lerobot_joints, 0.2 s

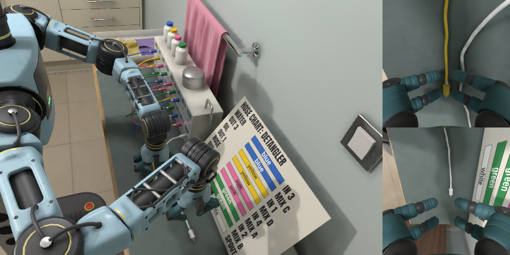R joints 75 82 -76 111 88 -90 29, 417 -384 910, 0 0 -100, 100 0 0, 24, tips 19 -20 109, 19 20 109, -19 20 109, -19 -20 109. L joints 74 -16 -94 64 75 -85 -108, 388 -156 807, 0 3 -100, 99 -16 0, 17, tips 19 17 109, 19 -17 109, -19 -17 109, -19 17 109. Torso joints 655. Base. Camera 224 -723 1590, 31 65 -69, 93 -34 10
{"right_j1.pos": 75.2, "right_j2.pos": 82.2, "right_j3.pos": -76.0, "right_j4.pos": 111.5, "right_j5.pos": 87.7, "right_j6.pos": -90.0, "right_j7.pos": 29.0, "right_grip.pos": 22, "right_thumb_x.pos": 18.6, "right_thumb_y.pos": -20.0, "right_thumb_z.pos": 109.0, "right_index_x.pos": 18.6, "right_index_y.pos": 20.3, "right_index_z.pos": 109.3, "right_middle_x.pos": -18.6, "right_middle_y.pos": 20.3, "right_middle_z.pos": 108.9, "right_ring_x.pos": -18.6, "right_ring_y.pos": -20.3, "right_ring_z.pos": 109.3, "left_j1.pos": 73.6, "left_j2.pos": -16.0, "left_j3.pos": -94.1, "left_j4.pos": 64.5, "left_j5.pos": 75.0, "left_j6.pos": -85.2, "left_j7.pos": -107.6, "left_grip.pos": 15, "left_thumb_x.pos": 18.6, "left_thumb_y.pos": 16.8, "left_thumb_z.pos": 109.4, "left_index_x.pos": 18.6, "left_index_y.pos": -16.6, "left_index_z.pos": 109.0, "left_middle_x.pos": -18.6, "left_middle_y.pos": -16.9, "left_middle_z.pos": 108.7, "left_ring_x.pos": -18.6, "left_ring_y.pos": 16.5, "left_ring_z.pos": 109.0, "t1.pos": 654.8, "forward.pos": 0.0, "left.pos": 0.0, "turn_left.pos": 0.0}

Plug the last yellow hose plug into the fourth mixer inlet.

{"right_j1.pos": 75.2, "right_j2.pos": 82.2, "right_j3.pos": -76.0, "right_j4.pos": 111.4, "right_j5.pos": 87.7, "right_j6.pos": -90.0, "right_j7.pos": 29.0, "right_grip.pos": 22, "right_thumb_x.pos": 18.6, "right_thumb_y.pos": -20.4, "right_thumb_z.pos": 109.0, "right_index_x.pos": 18.6, "right_index_y.pos": 20.8, "right_index_z.pos": 108.8, "right_middle_x.pos": -18.6, "right_middle_y.pos": 20.6, "right_middle_z.pos": 108.8, "right_ring_x.pos": -18.6, "right_ring_y.pos": -20.9, "right_ring_z.pos": 108.6, "left_j1.pos": 72.8, "left_j2.pos": -16.0, "left_j3.pos": -94.7, "left_j4.pos": 63.9, "left_j5.pos": 74.5, "left_j6.pos": -84.4, "left_j7.pos": -107.9, "left_grip.pos": 16, "left_thumb_x.pos": 18.6, "left_thumb_y.pos": 17.4, "left_thumb_z.pos": 109.6, "left_index_x.pos": 18.6, "left_index_y.pos": -17.0, "left_index_z.pos": 109.2, "left_middle_x.pos": -18.6, "left_middle_y.pos": -16.7, "left_middle_z.pos": 109.0, "left_ring_x.pos": -18.6, "left_ring_y.pos": 17.2, "left_ring_z.pos": 109.5, "t1.pos": 654.8, "forward.pos": 0.0, "left.pos": 0.0, "turn_left.pos": 0.0}
